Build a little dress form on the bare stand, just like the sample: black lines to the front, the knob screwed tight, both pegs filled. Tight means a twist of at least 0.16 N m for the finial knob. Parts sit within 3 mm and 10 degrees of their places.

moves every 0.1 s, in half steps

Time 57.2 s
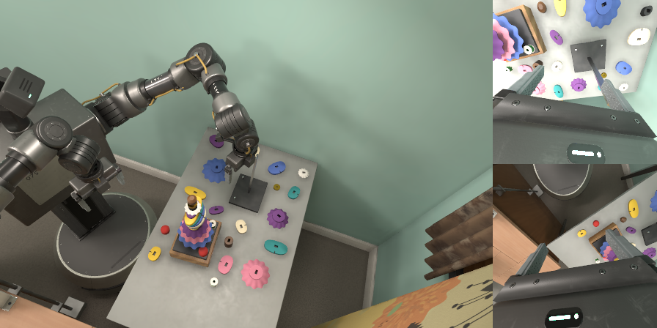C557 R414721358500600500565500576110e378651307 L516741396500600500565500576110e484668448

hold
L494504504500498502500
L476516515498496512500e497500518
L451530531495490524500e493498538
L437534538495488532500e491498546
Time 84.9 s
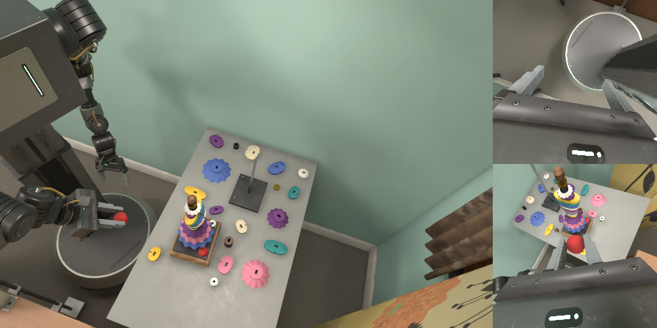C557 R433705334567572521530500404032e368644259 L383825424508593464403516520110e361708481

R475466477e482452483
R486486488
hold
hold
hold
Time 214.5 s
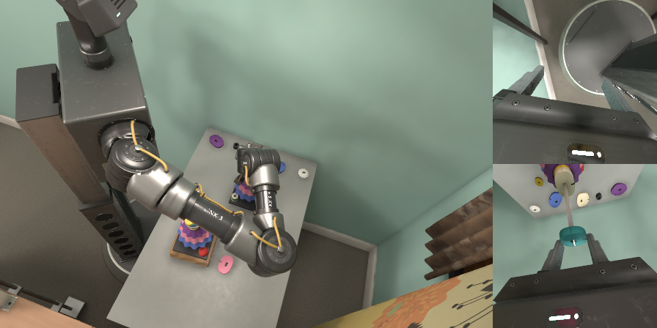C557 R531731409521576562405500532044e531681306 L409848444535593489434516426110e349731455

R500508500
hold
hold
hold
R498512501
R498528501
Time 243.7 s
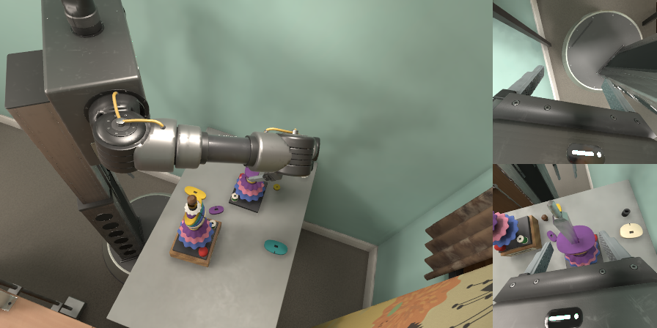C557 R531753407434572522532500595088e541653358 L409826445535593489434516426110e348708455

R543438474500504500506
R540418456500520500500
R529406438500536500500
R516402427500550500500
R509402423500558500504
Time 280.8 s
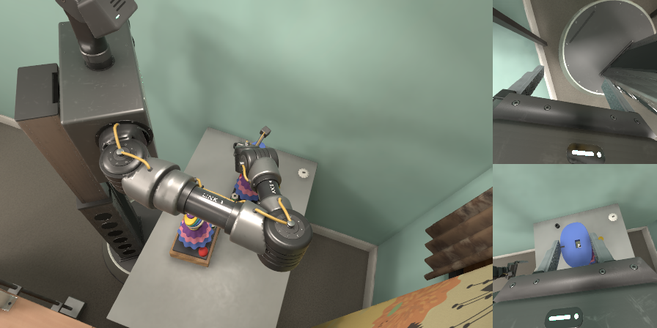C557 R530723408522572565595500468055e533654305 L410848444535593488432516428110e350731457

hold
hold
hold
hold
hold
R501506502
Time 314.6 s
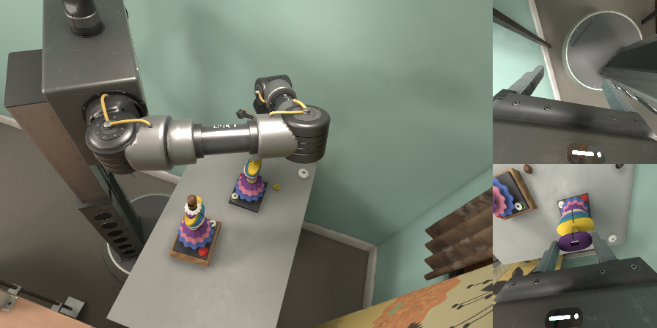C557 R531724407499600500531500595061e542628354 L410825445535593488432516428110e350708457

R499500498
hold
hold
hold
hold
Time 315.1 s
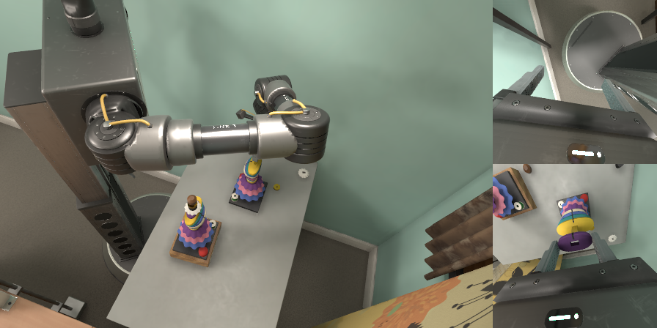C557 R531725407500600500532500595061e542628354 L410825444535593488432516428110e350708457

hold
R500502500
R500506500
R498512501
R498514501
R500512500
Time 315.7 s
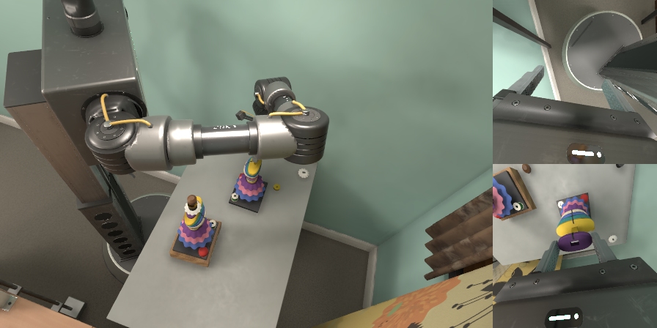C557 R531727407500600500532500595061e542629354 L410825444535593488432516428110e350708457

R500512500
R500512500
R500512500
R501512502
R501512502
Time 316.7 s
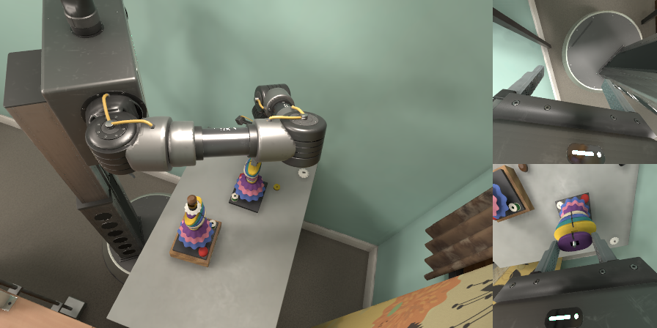C557 R531732407500600500532500595061e542634355 L410825444535593488432516428110e350708457

hold
hold
R500510500
R500520500
R500534500
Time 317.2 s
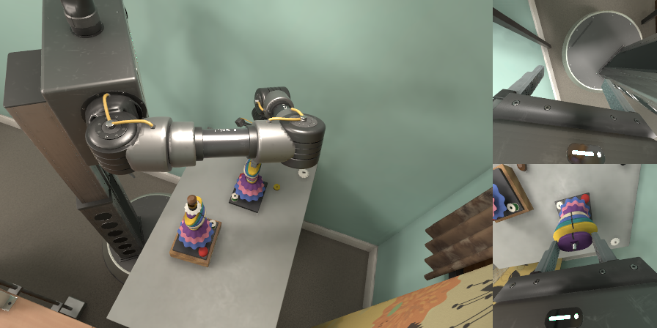C557 R531735407500600500532500595061e542636355 L410825444535593488432516428110e350708457

R500540500
R498534501
R500522500500500500513
hold
hold
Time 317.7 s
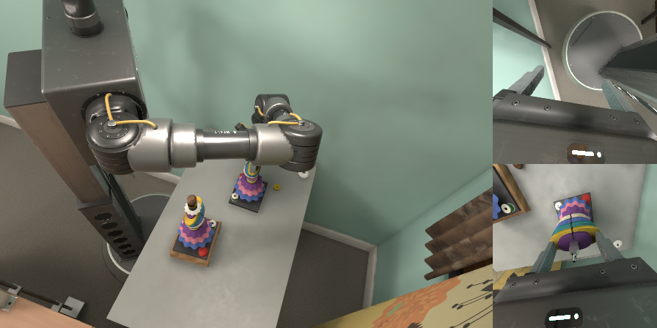C557 R531741407500600500532500595074e541641356 L410825444535593488432516428110e350708457

hold
hold
R500500500
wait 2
R498486501
R501470498
R517456487502504499500
R533460471502514501503
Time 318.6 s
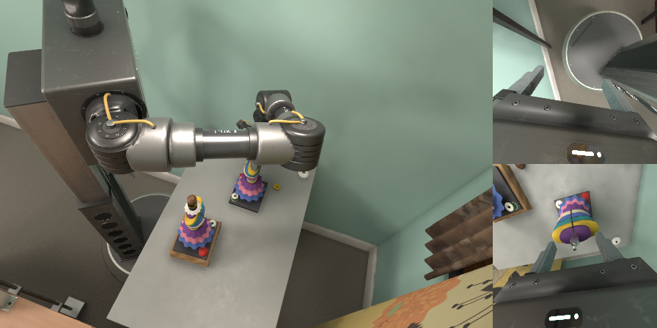C557 R532736406500600500532500595074e542637354 L410825445535593488432516428110e350708457

R548494457505540509500
R557534447508566514507
R559562447511580516500e495554420
R559566451513584515500e489558422
R556564456516584512500e485556421
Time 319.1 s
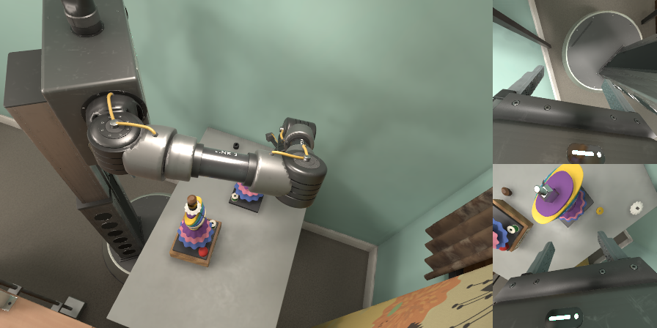C557 R545744395492599510576500565082e541644336 L410825444535593488432516428110e350708457

R554566457517582509500
R554566457516574506500
R555564459514562504505
R545552468509538502500
R529536479504518499500
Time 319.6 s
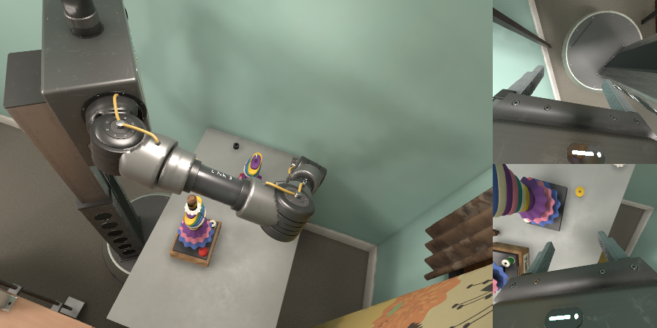C557 R559760384496597526599501513087e536657322 L410825444535593488432516428110e350708457

R512516492
R503506497499500498497
hold
R500500500
hold
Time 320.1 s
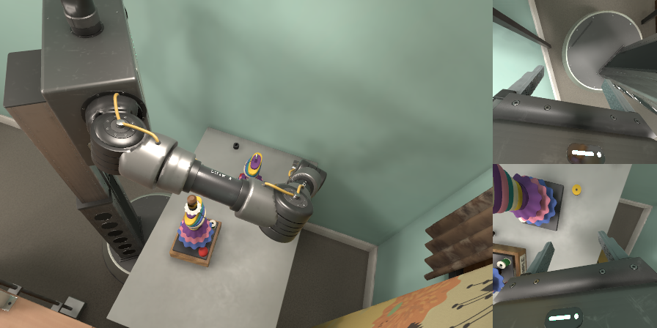C557 R560761383497597525599500512084e536659322 L410825444535593488432516428110e350708457

hold
hold
hold
B500500503
B500500514
B500500530
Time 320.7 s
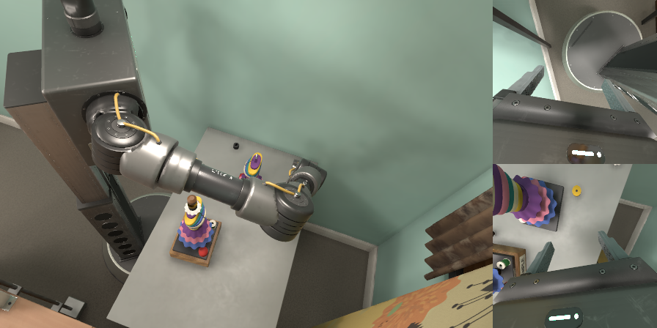C557 R560761385497597525599500514084e537659323 L410825444535593489433516428110e349708456

R499500504 B500500546
R500500506 B500500559
B500500567
L498500500 B500500572
R500500500 B500500574
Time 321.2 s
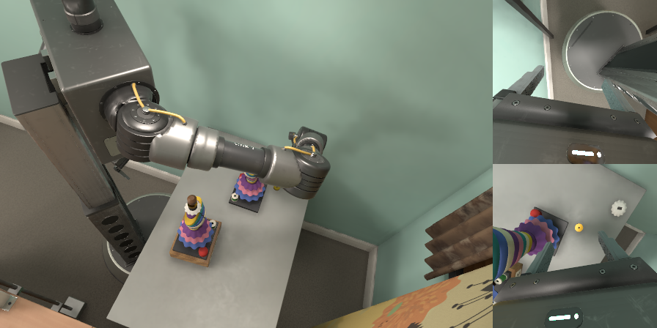C557 R560761417491597524594500534084e551659352 L401825443536593496450516415110e339708442

B500500570
B500500563
B500500552
B500500540
R500498496 B500500523
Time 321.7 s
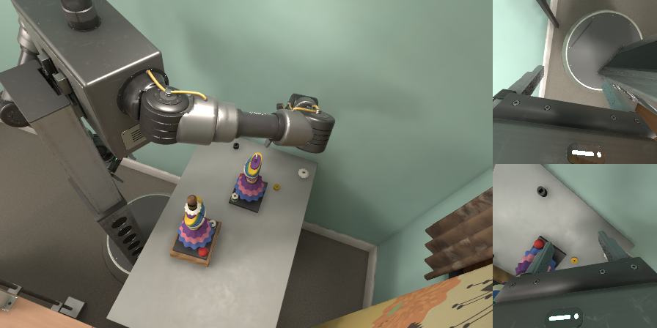C557 R554762447487597522585500552084e558659383 L393825440536593504468516407110e333708426

hold
R503500494 L502500500
hold
hold
hold
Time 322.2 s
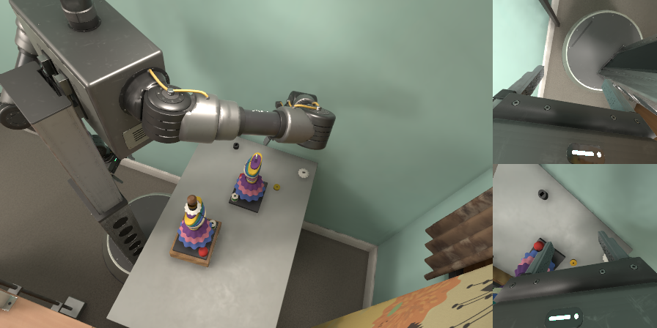C557 R554761450486597522584500555084e559659384 L392825440536593505470516406110e332708425

R511504498
R526512492500504500503
R547524484504520503500
R565534476507538505490
R580540473513558506500
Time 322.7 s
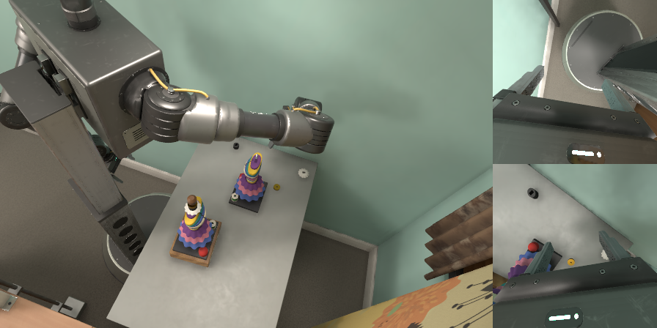C557 R562766447488596525590500544087e558662381 L392825440536593505470516406110e332708425

R582540471515572505483
R582542471518580501500
R582544471518580499500
R582548471519580497500
R580550473519578495500
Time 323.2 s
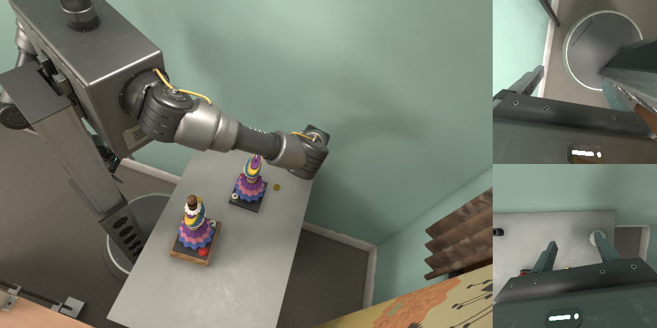C557 R580775441505592540599500488070e555673369 L392825440536593505470516406110e332708425

R573558476515568492500
R564562480513554494503
R540552490507532495500
R521538497503514496496
R506520501
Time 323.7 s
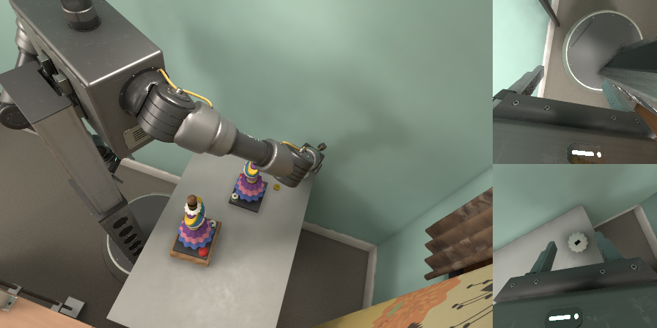C557 R595789436527587542584500446073e548685371 L392825440536593505470516406110e332708425

hold
hold
hold
hold
hold
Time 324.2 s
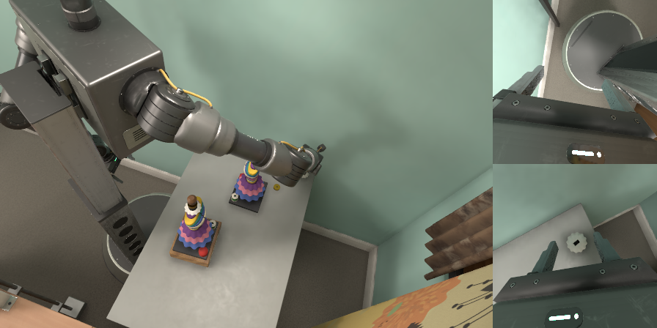C557 R595790436527587541584500445068e548686371 L392825440536593505470516406110e332708425

hold
hold
hold
R500500502
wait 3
R500510502502500500500
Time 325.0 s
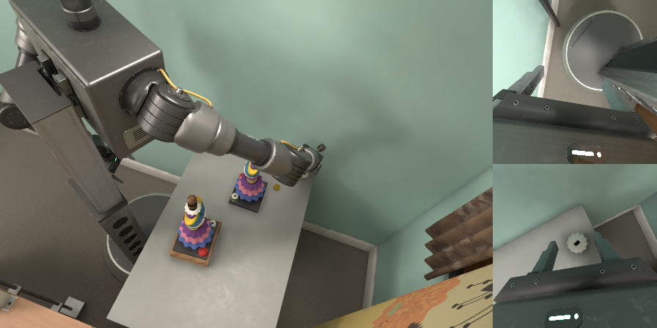C557 R595791436527587541584500445068e548686371 L392825440536593505470516406110e332708425

R500522502
R497544504
R499556504500502500500
R497554504
R500536502
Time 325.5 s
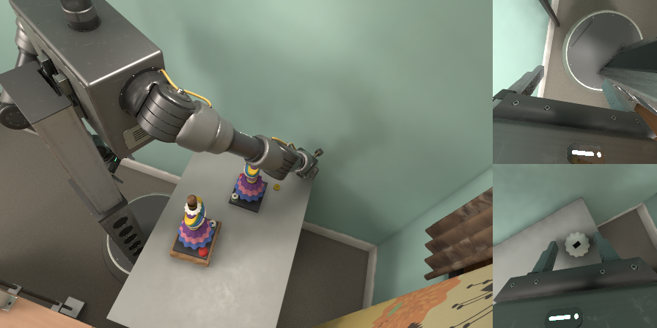C557 R595800437527587542583501445068e541694382 L392825440536593505470516406110e332708425

R500518498
R500508498
hold
hold
hold
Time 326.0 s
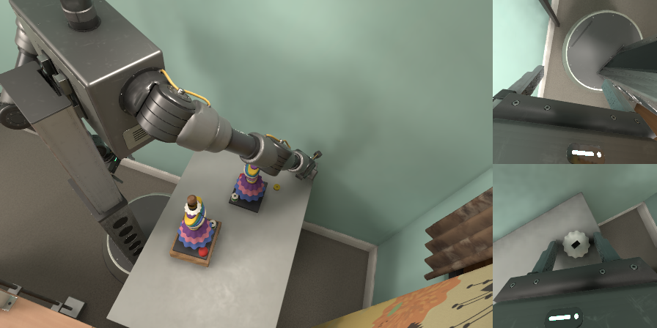C557 R595803437528586542583500445068e537697385 L392825440536593505470516406110e332708425

R500500502500500500478
hold
hold
hold
hold
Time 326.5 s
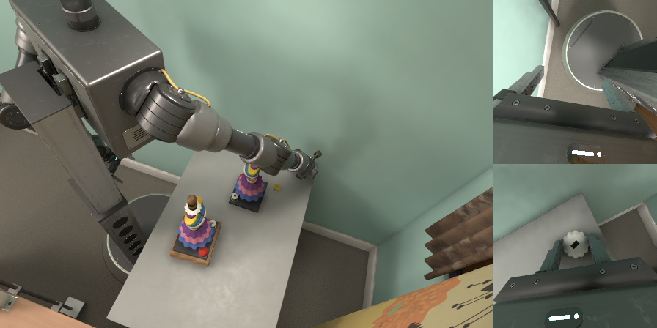C557 R595803437527586542583500445048e537697386 L392825440536593505470516406110e332708425

hold
hold
R500500500500500500496
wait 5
R500486500
R500468500
R500438498
R494414497500496500500
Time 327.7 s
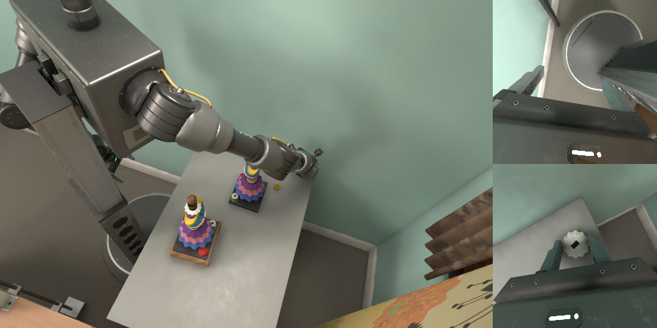C557 R595799437528586542583500445048e543692378 L392825440536593505470516406110e332708425

R485388493500488500500
R473376491502476502500
R461374490502462502500
R450376486500450502500
R436382481500442502500
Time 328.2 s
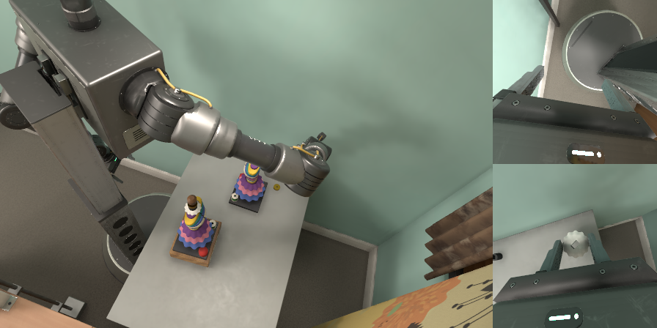C557 R587768435518586547594500465048e555671355 L392825440536593505470516406110e332708425

R429386476500438502500
R419394472500438502500
R414398470500438502500
R407404464500436502500
R403408462500436502500e499440457
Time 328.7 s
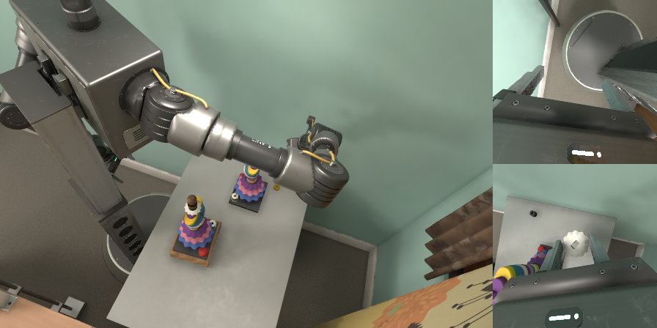C557 R568742427492586550599499516048e557653340 L392825440536593505470516406110e332708425

R399414459500436502500e496444461
R400416457500438502500
R399420451500444502500
R399428447500454502500
R408460446500470502500
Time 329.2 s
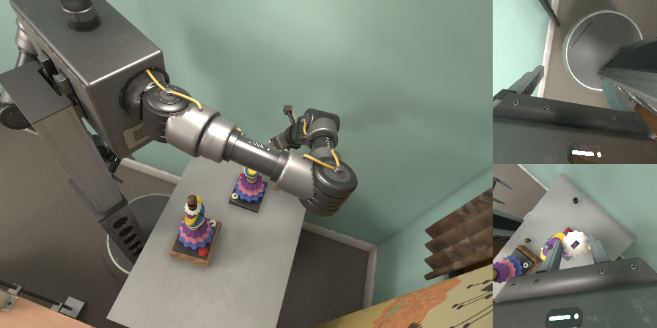C557 R543722416471586541580499560048e555642330 L392825440536593505470516406110e332708425

R419494450500482502500
R443516464
R463520480
R483514491
hold
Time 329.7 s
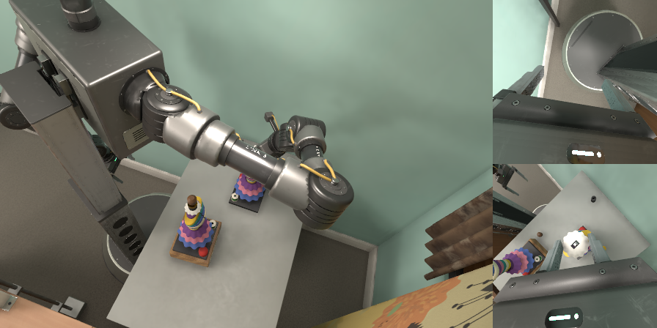C557 R530723408467586538575500566048e552643323 L392825440536593505470516406110e332708425

hold
hold
hold
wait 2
R500502502498502500500
R498504500498506500500
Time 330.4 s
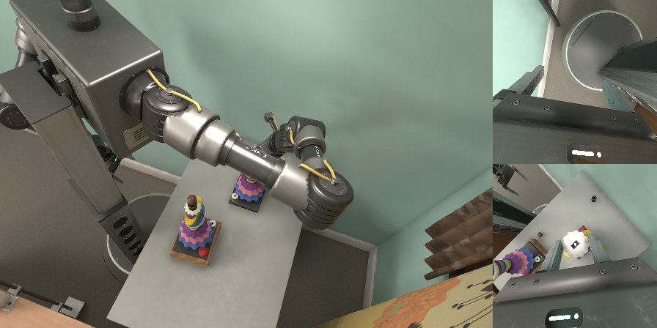C557 R530724408467586538576500566048e552643324 L392825440536593505470516406110e332708425

R498506500500508500500
R498506498500510500500
R500512498
R500518500
R500522500
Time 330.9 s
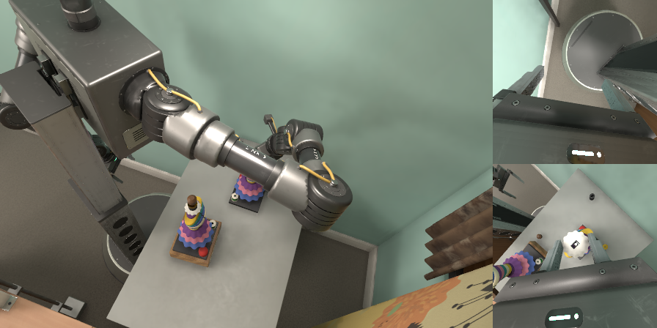C557 R530726408469587539579500561048e552644323 L392825440536593505470516406110e332708425

R500522500
R500522500
R500524500
R500532500
R500538500
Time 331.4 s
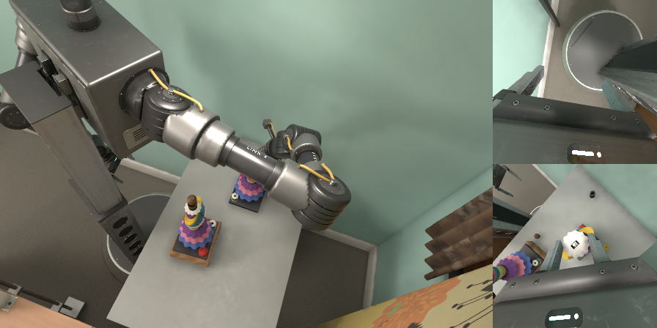C557 R530732408469587539579500561048e552646324 L392825440536593505470516406110e332708425

R500532500
R500522500500502500514e503502507
hold
hold
hold
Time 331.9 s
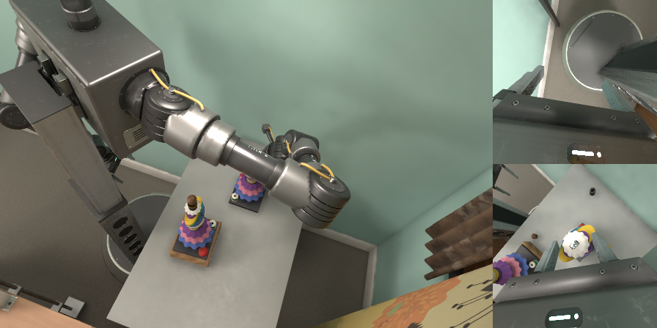C557 R530737408469586540580500561062e553648326 L392825440536593505470516406110e332708425

hold
R500500500
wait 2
R503488494
R508470491
R511442496
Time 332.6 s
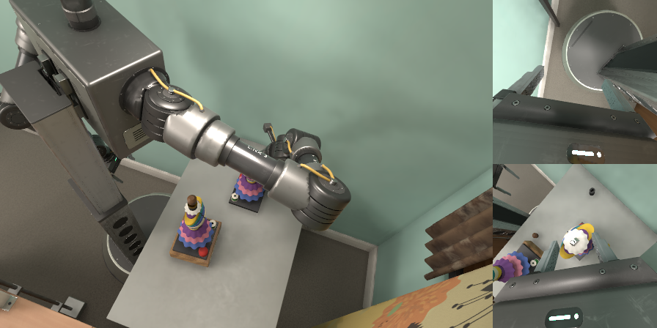C557 R531734407469587540580500561062e552646324 L392825440536593505470516406110e332708425

R508426513502498500500
R494444558500496498500
R477484600496492497495
R468528622494490497500
R468556622494488497490e538540652
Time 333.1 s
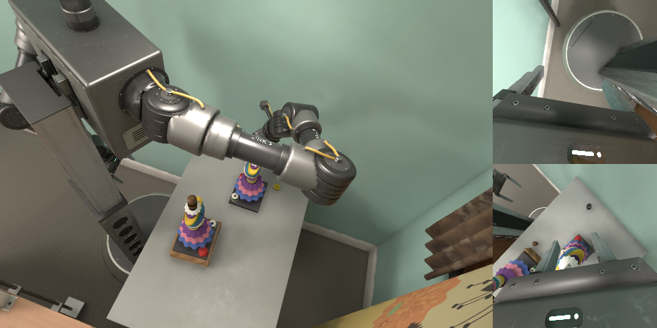C557 R527728426469588537576500565053e558646339 L392825440536593505470516406110e332708425

R468576610495486495500
R470588598495484493495
R469600588495484493500
R472606585497486495500
R477612579497486493500
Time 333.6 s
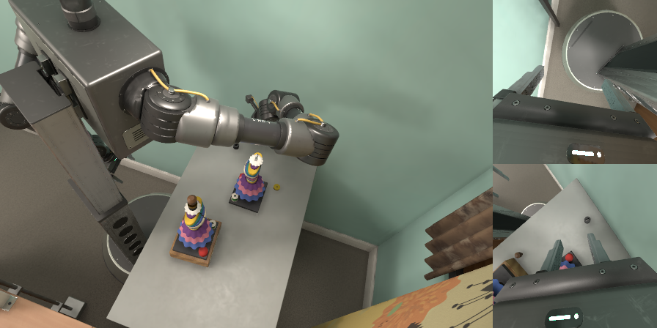C557 R520751449468590529567500574047e559661374 L392825440536593505470516406110e332708425

R480616574497486493500
R481620566495486493500
R480624560497488493503
R484618550499490494500
R490608539499494496500
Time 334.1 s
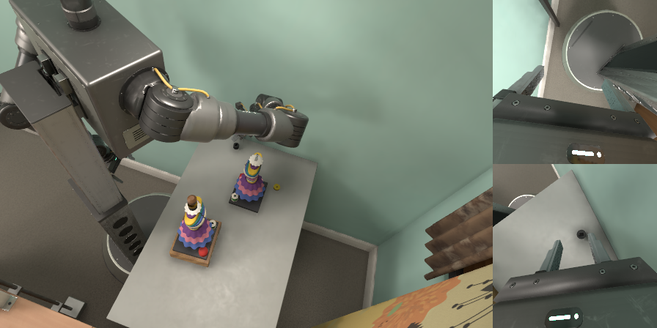C557 R516778464469592523559500581049e547678398 L392825440536593505470516406110e332708425

R494582523500498498496
R498556510
R502528502
hold
hold
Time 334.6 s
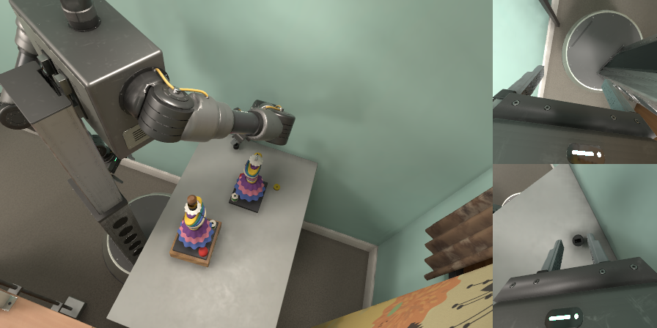C557 R515790467469592522558500581045e539685405 L392825440536593505470516406110e332708425

hold
hold
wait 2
R500510500
R500524500498502500500
R502544502498504500500
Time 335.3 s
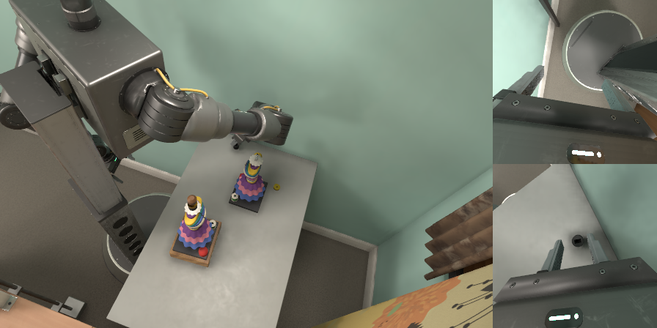C557 R515793467470593522559500581045e538686405 L392825440536593505470516406110e332708425

R504556503
R502550502500502500500
R500536500
R502518500500502498500
R500510500
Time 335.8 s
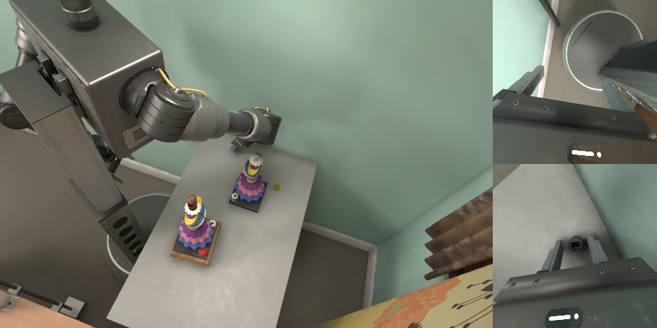C557 R515803468470593522561500580045e531692409 L392825440536593505470516406110e332708425

hold
hold
hold
R500500500500500500478
hold
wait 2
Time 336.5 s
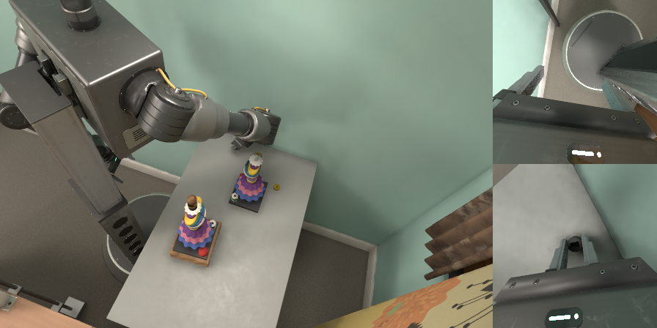C557 R515803468470593523561500580026e530693409 L392825440536593505470516406110e332708425

hold
hold
R500500500500500500496
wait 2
R500484500
R500464500
R503430496
R501404492
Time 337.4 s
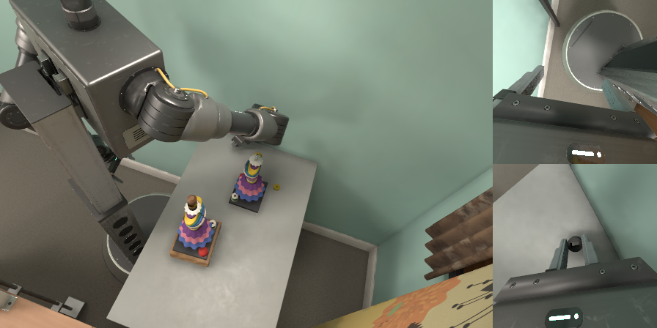C557 R515794468471593523561500579026e536689406 L392825440536593505470516406110e332708425

R507380483500496502500
R507368471500492502500
R511366457500488502500
R513370447498484502500
R519376436498484502500
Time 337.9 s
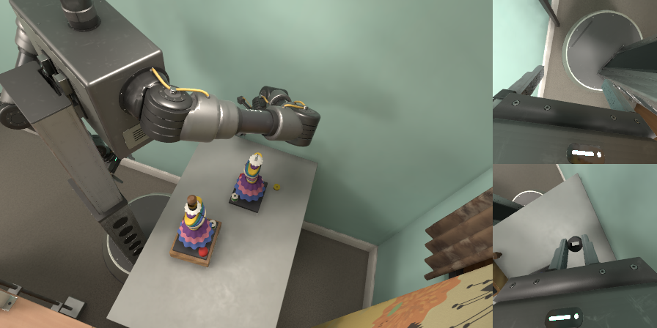C557 R518765460469593521555499583026e553669394 L392825440536593505470516406110e332708425

R520380426498484502500
R522386414500482502500
R523392409500482502500e534414418
R524400403498482502500e525420411
R525402399498482502500
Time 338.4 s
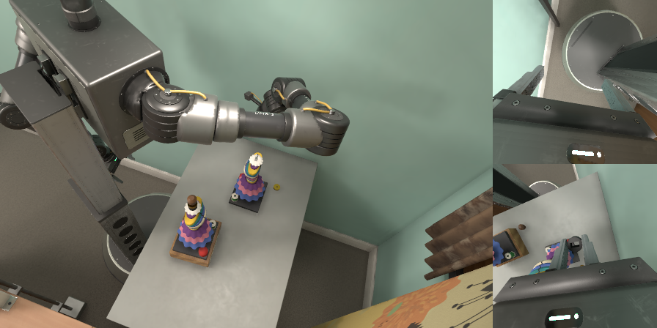C557 R524735437466593516541500591026e562649374 L392825440536593505470516406110e332708425

R524406394498482502500
R522416392498484502500
R518444393498488500500
R512478403
R508504426498496502500
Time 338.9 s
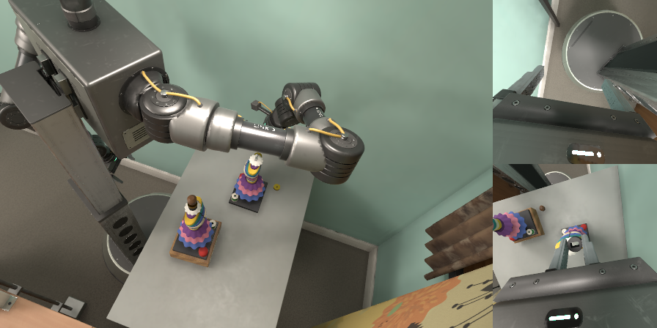C557 R528721414466593512533499595026e561638348 L392825440536593505470516406110e332708425

R508516455
R505514481
hold
hold
hold
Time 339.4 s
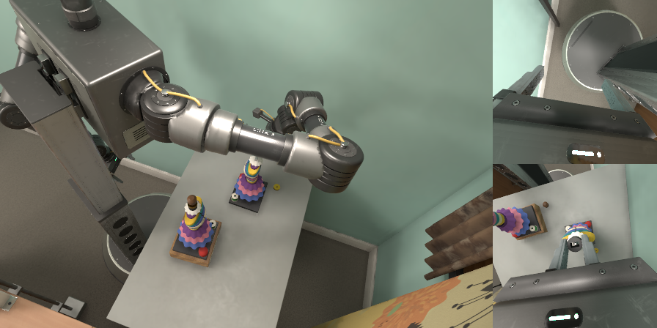C557 R529723408464593511532501595026e560638343 L392825440536593505470516406110e332708425

hold
hold
hold
R502504498502502500500
R503510496
R503514494
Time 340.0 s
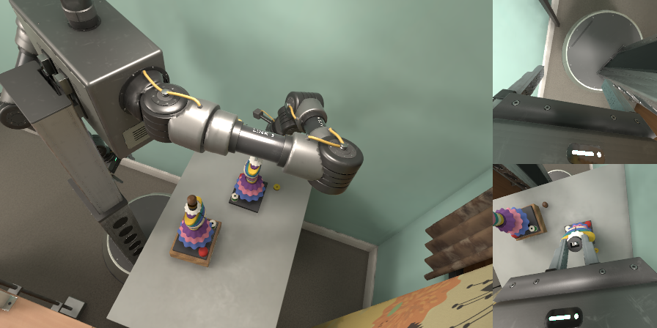C557 R529724407464593512532500595026e560639342 L392825440536593505470516406110e332708425

R503518496
R502520498
R500520500500500498500
R500520502
R500520502
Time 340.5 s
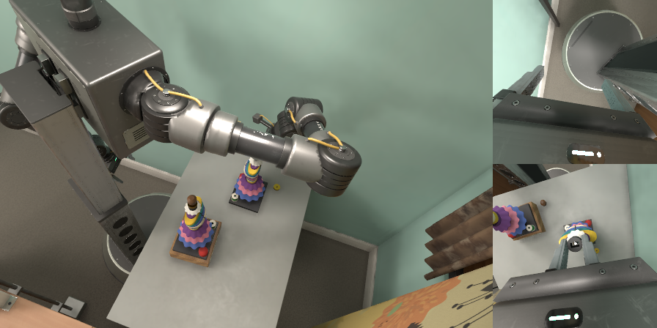C557 R530729407465593512532500595026e560641342 L392825440536593505470516406110e332708425

R500522500
R500522500
R500522500
R500516500500500500514
R500508500500500500513
